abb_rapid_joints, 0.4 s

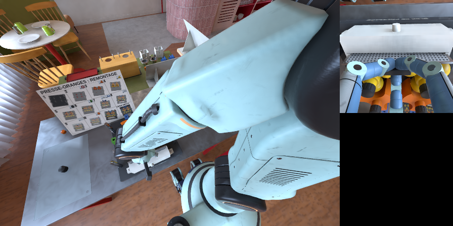R joints -54 2 139 -23 34 13, 186 235 947, 9 -3 -99, 51 86 2, 7, tips 0 -10 144, 7 1 143, -16 8 147. Torso joints 255. Base. Camera 38 183 1489, 49 -21 -85, -38 -92 0
MoveAbsJ [-54.1,2.4,138.7,-23.0,34.1,13.4], vmax, fine, tool0;
g_MoveTo 7.0;
Set_thumb [0.0,-9.5,143.9];
Set_index [7.0,1.4,142.7];
Set_middle [-15.6,8.4,146.9];
Set_torso [255.0];
Set_base [0.0,0.0,0.0];

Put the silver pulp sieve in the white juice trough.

MoveAbsJ [-53.8,3.7,139.3,-24.1,32.3,14.4], vmax, fine, tool0;
g_MoveTo 0.0;
Set_thumb [0.0,-3.8,140.9];
Set_index [-0.8,3.5,139.8];
Set_middle [0.4,-2.3,137.0];
Set_base [0.1,0.2,0.0];
